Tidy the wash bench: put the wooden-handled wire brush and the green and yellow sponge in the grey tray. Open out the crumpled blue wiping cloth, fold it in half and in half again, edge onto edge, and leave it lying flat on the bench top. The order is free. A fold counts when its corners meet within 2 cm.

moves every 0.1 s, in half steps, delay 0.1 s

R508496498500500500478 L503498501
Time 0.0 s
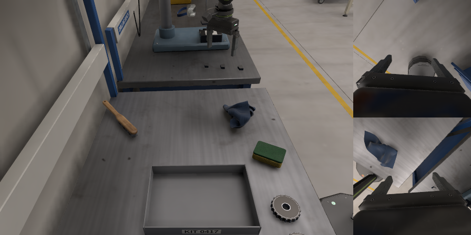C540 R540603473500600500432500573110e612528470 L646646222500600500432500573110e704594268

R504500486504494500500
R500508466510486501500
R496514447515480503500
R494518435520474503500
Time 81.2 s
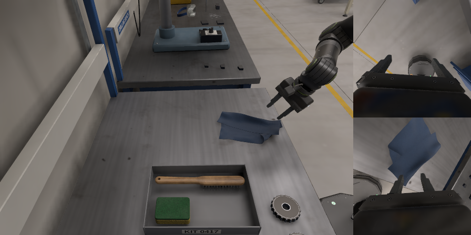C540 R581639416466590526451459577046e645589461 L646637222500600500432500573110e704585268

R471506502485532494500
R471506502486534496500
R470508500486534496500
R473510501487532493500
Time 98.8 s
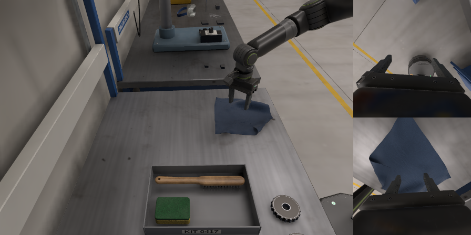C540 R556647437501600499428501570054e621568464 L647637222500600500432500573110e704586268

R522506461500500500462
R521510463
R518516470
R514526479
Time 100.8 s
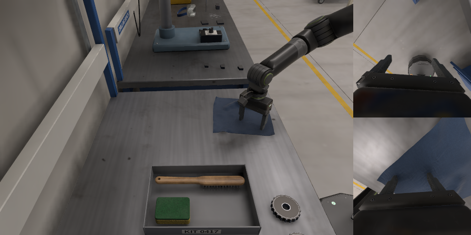C540 R566658421501600498428502569081e627582458 L647637222500600500432500573110e704585268

R518502488
R517502489496500497515
R517502489
R516502491498500496500
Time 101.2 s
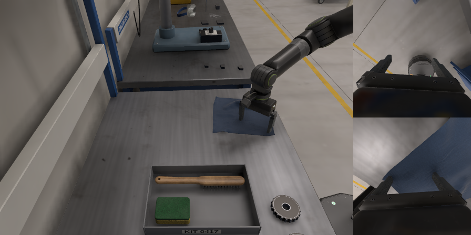C540 R569657419502600498428503569110e628582458 L646637222500600500432500573110e704585268

R512502493
hold
hold
R506502499
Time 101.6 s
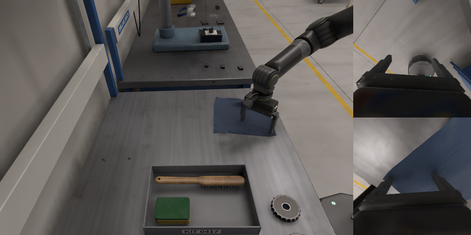C540 R570657418502600498428503569110e628583458 L646637222500600500432500573110e704585268

hold
hold
R503502489
R500502479
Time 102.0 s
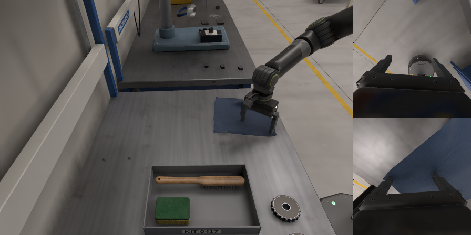C540 R570657418502600498428503569110e628583458 L647637222500600500432500573110e704585268

R498502471
R495502466
R494502464
R495502466
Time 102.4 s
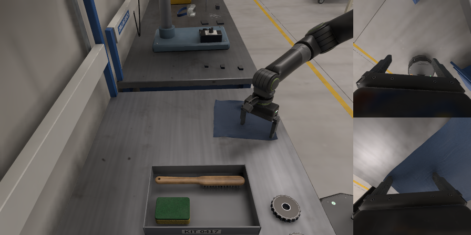C540 R569657411502600498428503569110e627586453 L647637222500600500432500573110e704585268

R497502470496500497500
R500498475
R501476486
R501452497499502498460
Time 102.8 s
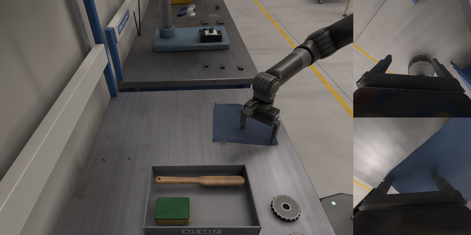C540 R567657406503600497428504569110e626589448 L646637222500600500432500573110e704585268

R500448513499510498460
R502460529500518500460
R501474543500526500500
R496484552500532500500
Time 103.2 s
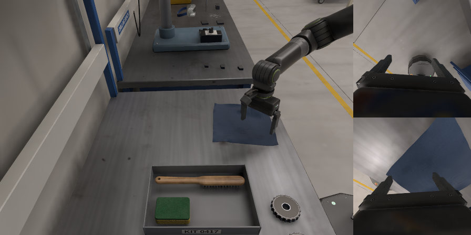C540 R567647410503600497435505576108e623582454 L646637222500600500432500573110e704586268

R496488555500536500460
R496490555500536500460
R496492555501536502473
R496496555501536502500
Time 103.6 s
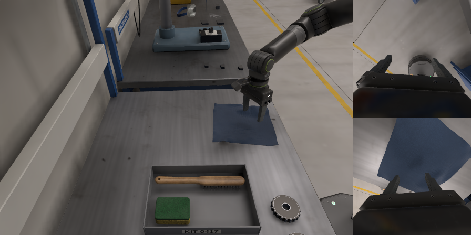C540 R565645422502600496458505591063e623573463 L646637223500600500432500573110e704586268

R497498554500534500500
R497500557500534500500
R496504555500534500500
R496506555500536500500
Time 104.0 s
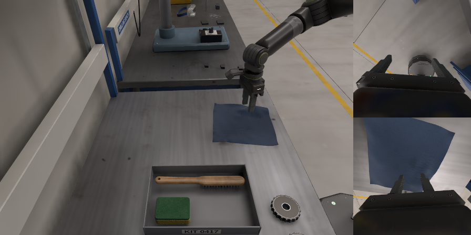C540 R563646434501600496484504599044e624566468 L646637222500600500432500573110e704586268

R496506555501536502500
R496506552501532502500
R498504542500526500500
R500502530500520500500
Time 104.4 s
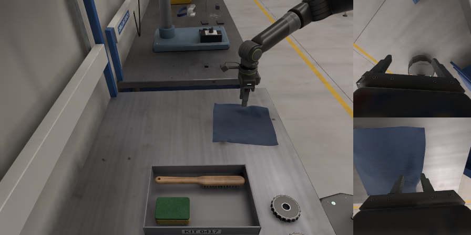C540 R562647446500600496510504599044e625562471 L646637223500600500432500573110e704585268

R501500515
hold
hold
hold
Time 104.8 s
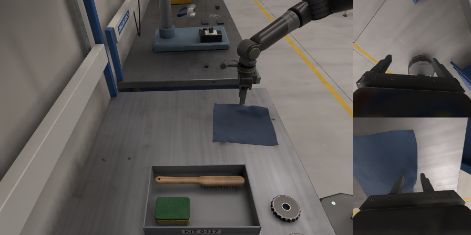C540 R561648449500600496517504599044e625561472 L646637222500600500432500573110e704585268

R505516502
R508534502503500501500
R507538501
R505532502
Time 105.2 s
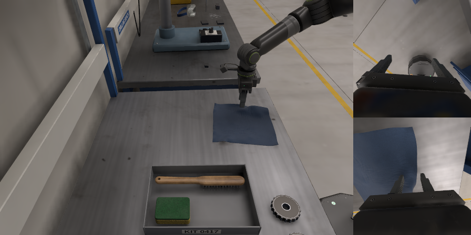C540 R562653449499600497517503599044e626565470 L646637222500600500432500573110e704585268

R505526502
R504520500
hold
R503504501
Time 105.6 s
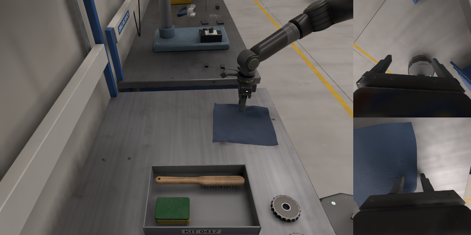C540 R562658449499600497517503599045e627570467 L647637222500600500432500573110e704585268

R503504501500500500500
R502504499500500500493
R503504496
R501504493498500501486
